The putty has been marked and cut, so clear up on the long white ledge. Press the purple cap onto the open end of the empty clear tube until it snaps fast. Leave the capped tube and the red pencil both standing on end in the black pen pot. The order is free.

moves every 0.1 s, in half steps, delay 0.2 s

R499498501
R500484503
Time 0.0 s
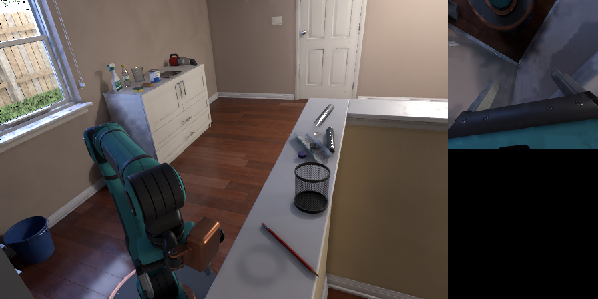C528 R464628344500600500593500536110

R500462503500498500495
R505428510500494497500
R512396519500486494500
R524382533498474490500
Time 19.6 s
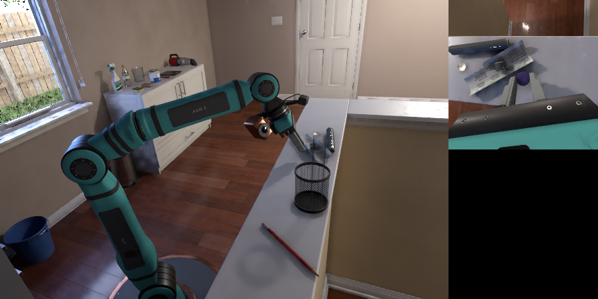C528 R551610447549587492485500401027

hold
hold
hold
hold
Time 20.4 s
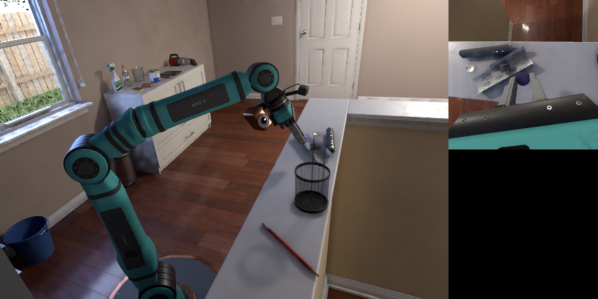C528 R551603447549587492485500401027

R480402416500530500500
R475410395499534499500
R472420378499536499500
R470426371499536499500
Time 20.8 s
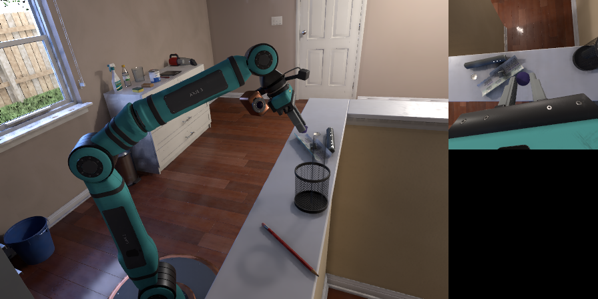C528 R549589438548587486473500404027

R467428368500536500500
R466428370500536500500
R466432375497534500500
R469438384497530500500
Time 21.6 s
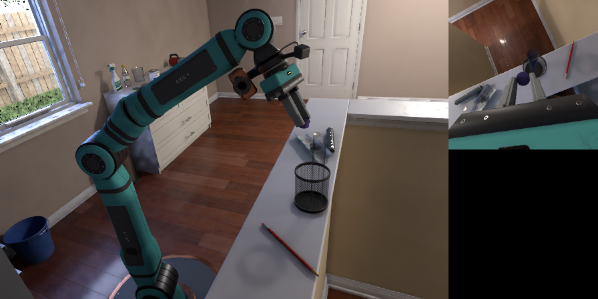C528 R540568400540587471441500419027

R503502476
R502502489499502501500
hold
hold
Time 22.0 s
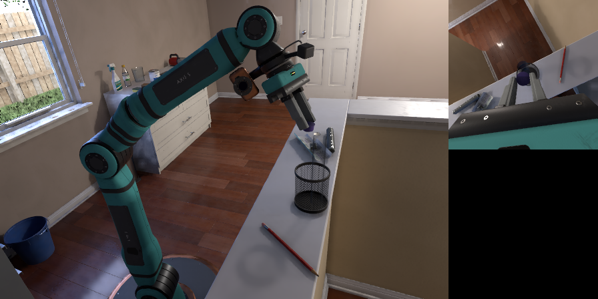C528 R541567393539586469438500422027

hold
hold
R510502490
R523506481
R527512476
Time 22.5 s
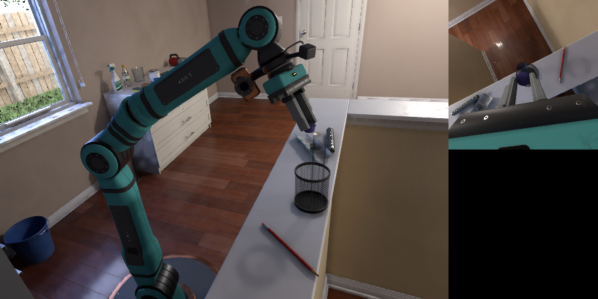C528 R541567392539587468437499422027

R525516479
R511514488
R503514494
hold
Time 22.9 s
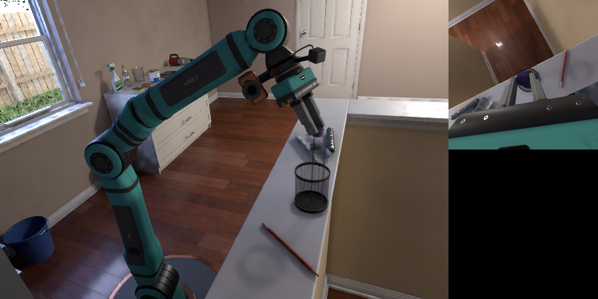C528 R546570389538587469438499422027

hold
hold
hold
R496498502501500499514
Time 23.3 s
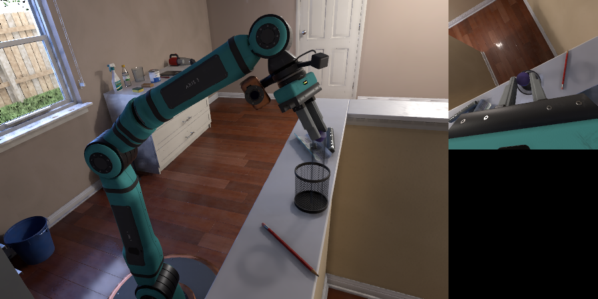C528 R546572388539587468437499422027

R496498502501500499510
hold
hold
hold
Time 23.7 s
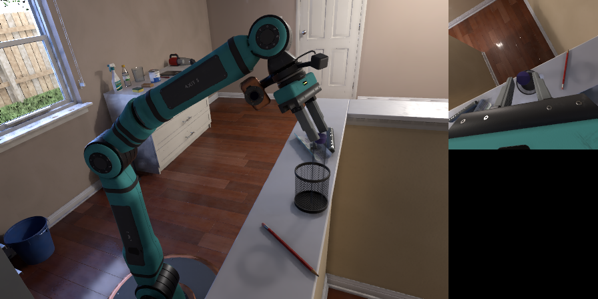C528 R546572388539587469437500422039

hold
hold
hold
hold
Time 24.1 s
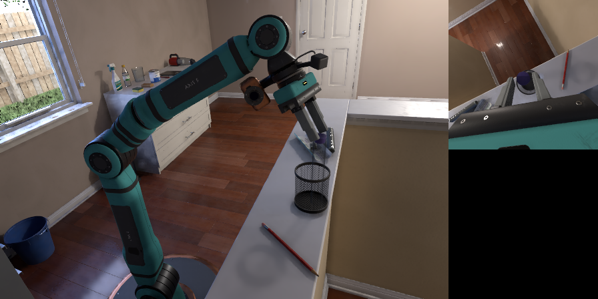C528 R546572388539587469437500422037

hold
R501488499
R504482496
R508482494
R510488493
R508492494
hold
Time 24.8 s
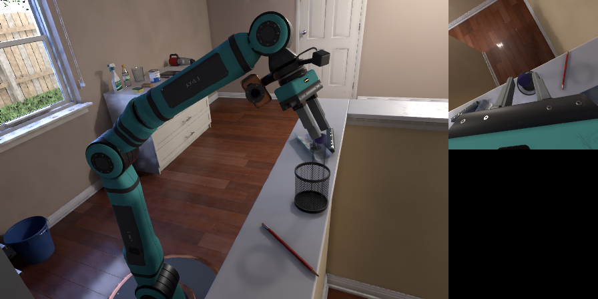C528 R547570388539587469437500422037

hold
R496496502499500499463
hold
hold
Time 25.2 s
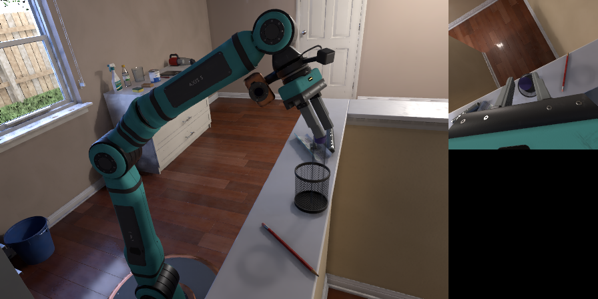C528 R549569387539587469437500422037

hold
R497500500
R497504500
R497508500
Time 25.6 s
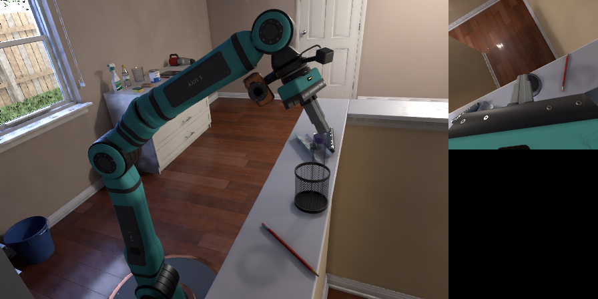C528 R548569387539586468437500422000

R497510500
R500510500
R500510500
R501514499
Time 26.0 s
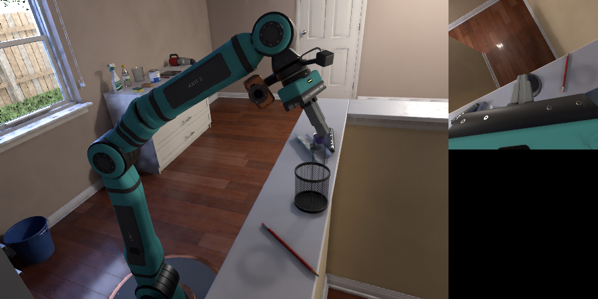C528 R548570387539586468437500422000

R501516499
R501518499
R503518500500500503500
R504518498
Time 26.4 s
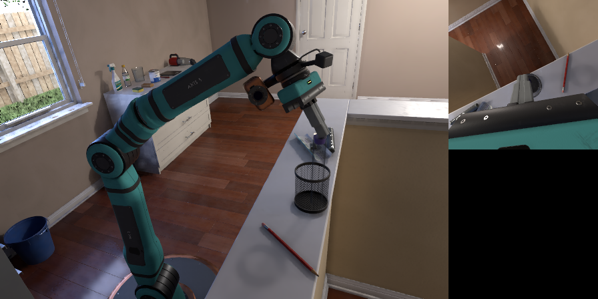C528 R548571387540586468437500422000

hold
hold
hold
R503510500
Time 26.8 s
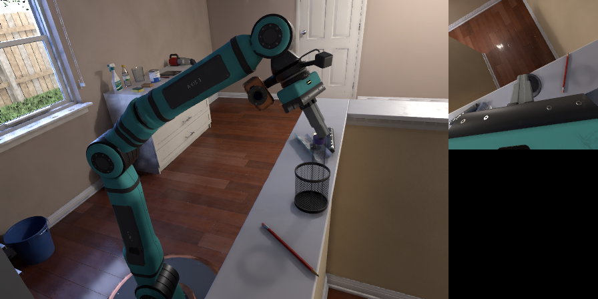C528 R548571386540586468438500422000

R501504501
R499496501
R497488503503502503500
R494472503503504503500
R489458500504508504514
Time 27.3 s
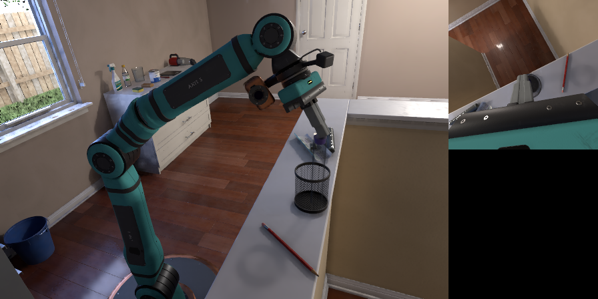C528 R548571386539586468438500422000

R470470488509514508509
R450498475515520511512
R431538463517522514500
R419568455519524515508
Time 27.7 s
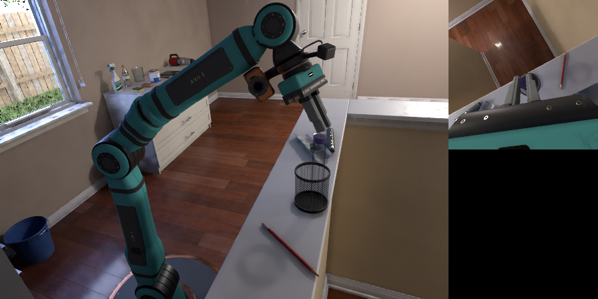C528 R547567386536588469435500424014

R413586452518524516500
R411594452518524516507
R413598452516522515500
R415598454516522515505
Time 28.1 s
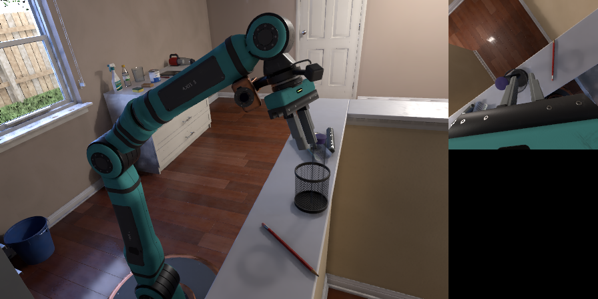C528 R536575379526593474426502433023

R421594456515520514500
R426586462513518512503
R442576468510516510500
R455564475509512508500
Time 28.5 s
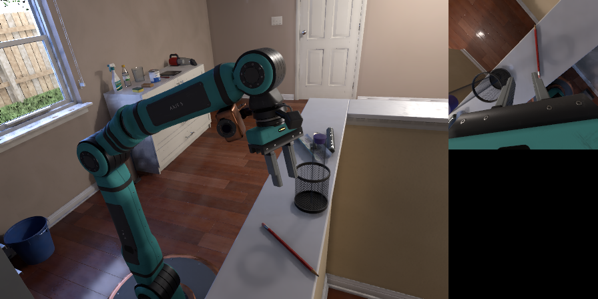C528 R523591372516597480418501443035

R475550482
R488536489
R494520495
R496510499500502500505
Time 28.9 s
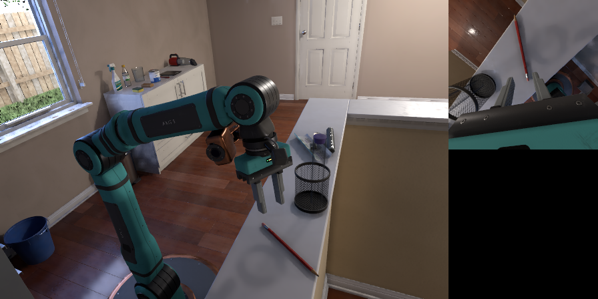C528 R516602367510598485414501449038

hold
R497500500500502500497
hold
hold
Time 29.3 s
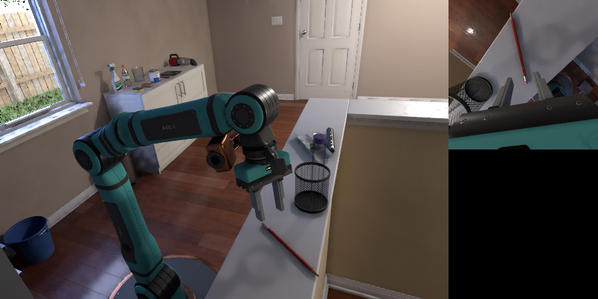C528 R515605366509598485414501449043

hold
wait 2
R499514501500498500494
R500530500499498501487
R501546496
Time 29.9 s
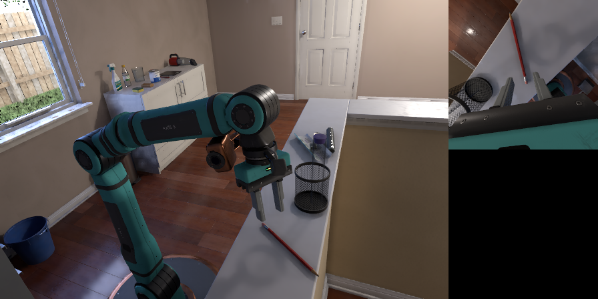C528 R515606366509598485413500450040

R503550494499500501497
R503548494500500500500
R501540496
R500532497
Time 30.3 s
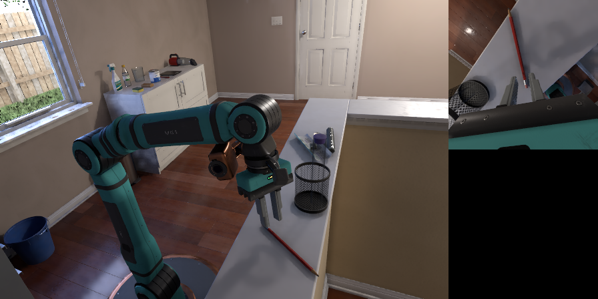C528 R516612365508598485414500449024

R500522497
R500514500
hold
hold
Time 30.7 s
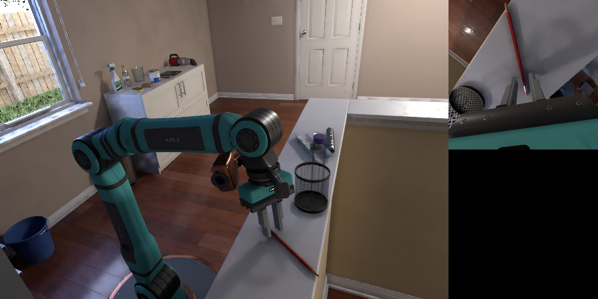C528 R516618364509598485414500449024

R499498501500500500476
hold
R497498500
hold
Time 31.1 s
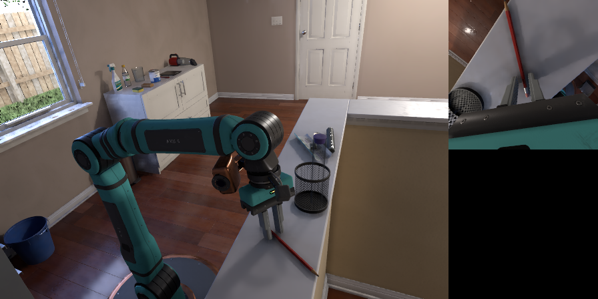C528 R516619364509598485414500449022

hold
hold
R499478501
R499458501
R497440503
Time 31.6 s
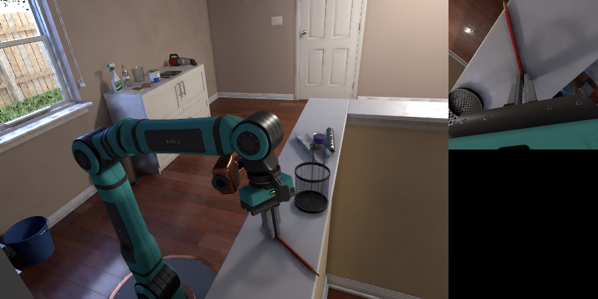C528 R516619364508599485414500449006

R497436503
R497444503
R499456501
R499474501
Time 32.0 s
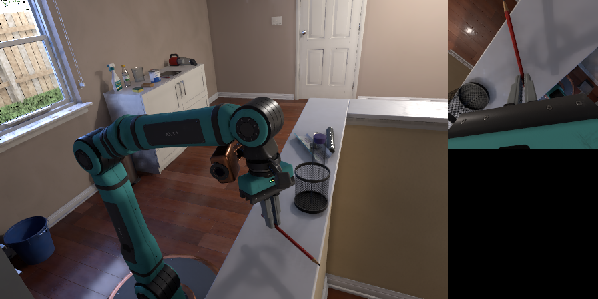C528 R516610364508599485414500449006

hold
hold
hold
R499488507506504497500
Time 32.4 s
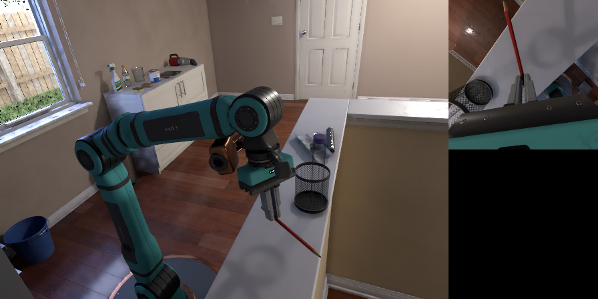C528 R516606364508599485414500449006

R499476516513506495500
R501468523522512494500
R504464528532516492500
R505464530539520490500
R507462531543522489500
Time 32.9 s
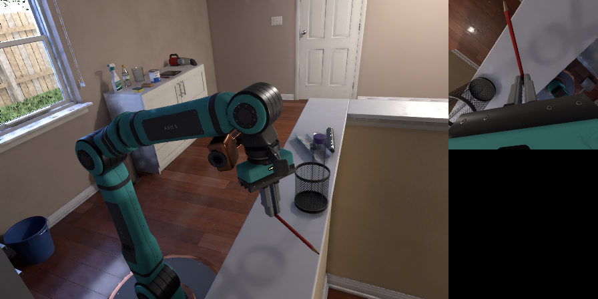C528 R517604366510599490412504452006

R505460532543522489500
R504458534545522487500
R504458534545522487500
R505458532545522487500
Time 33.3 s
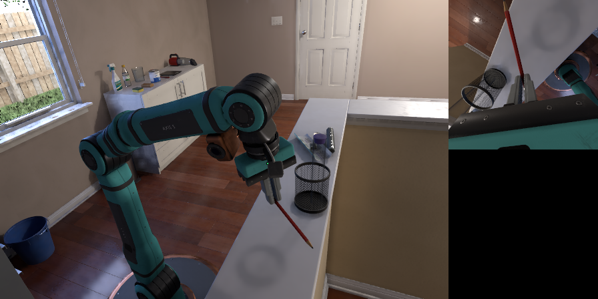C528 R518598371516598510408518465006

R507458531545522487500
R507458531545522487500
R507456531545522487500
R507452534543522489500
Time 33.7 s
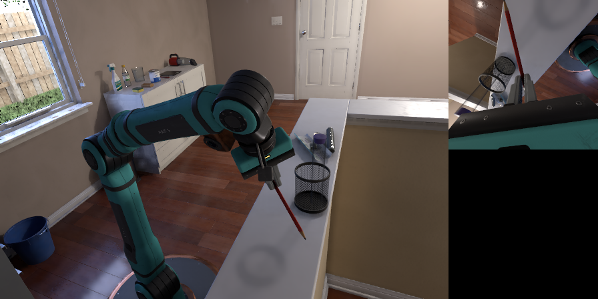C528 R519592376525592531407531482006

R507440539545518490500
R507430545545514493500
R509426546548512495500
R507428545549510497500
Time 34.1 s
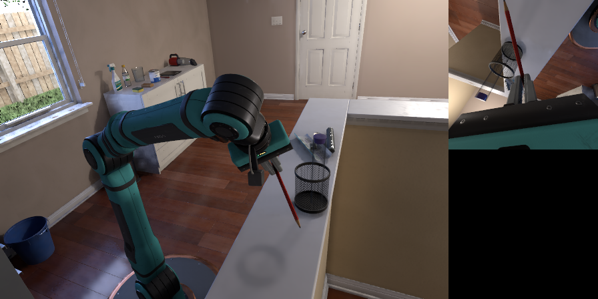C528 R521585381535581548408539502006

R507432542549508497500
R506434541549508497500
R508436538551508498500
R511440535552508497500
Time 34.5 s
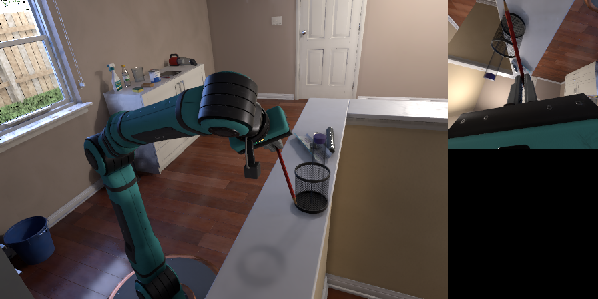C528 R522574387540565564409538518006

R515446528552508497500
R521454522551508495500
R522462515547508497500
R524472509544508497500
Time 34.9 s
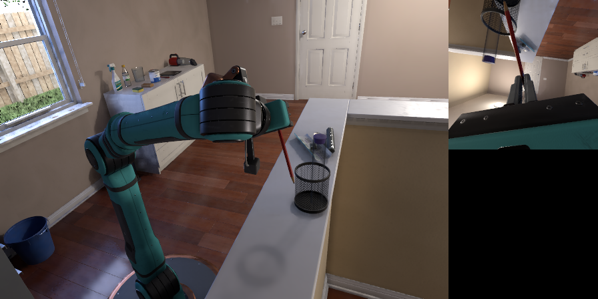C528 R524565393544545578411533532006

R524480503538506497500
R524486501532506497500
R523492499523504499500
R521496498517502499500
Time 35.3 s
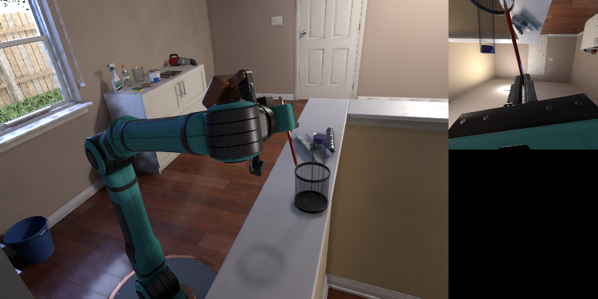C528 R529560394548524584413525543006

R514500499
R508500500
hold
hold
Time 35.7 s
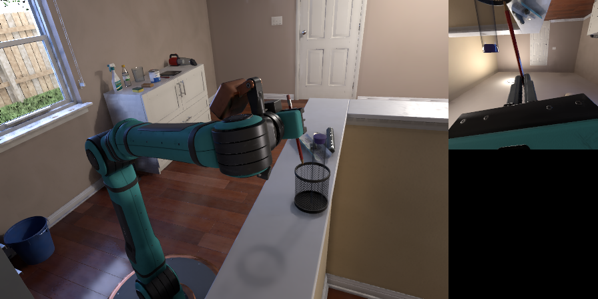C528 R532559394550515586414521546006

hold
R499516501
R500536500
R501564499
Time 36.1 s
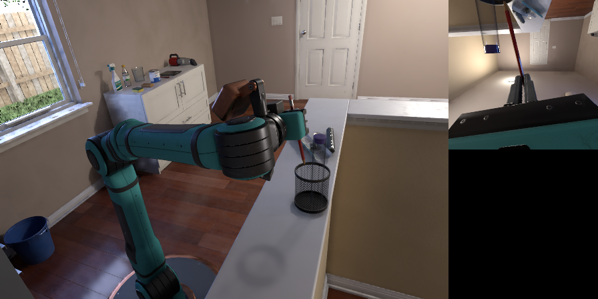C528 R533559394550514586414520547006

R504584498499502501500
R504592498
R504590498
R504576498
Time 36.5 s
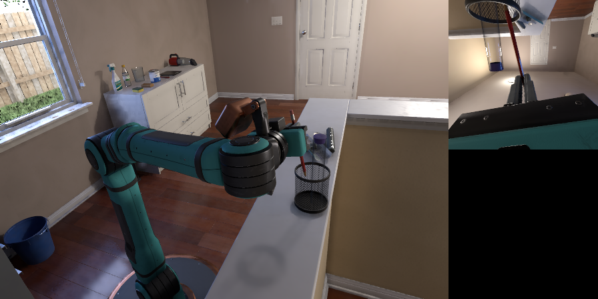C528 R534569393550513586414520547006

R503564500
R501548501
R499536501
R499526501499500499500
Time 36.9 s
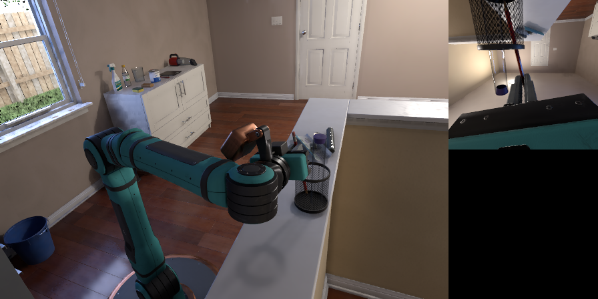C528 R535581393550514585414520547006

R497520500
R497512500
R497506500
hold
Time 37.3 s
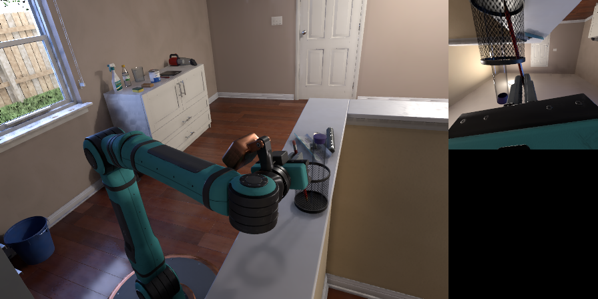C528 R535586393550514585414520547006

hold
R500502500499500501516
hold
hold
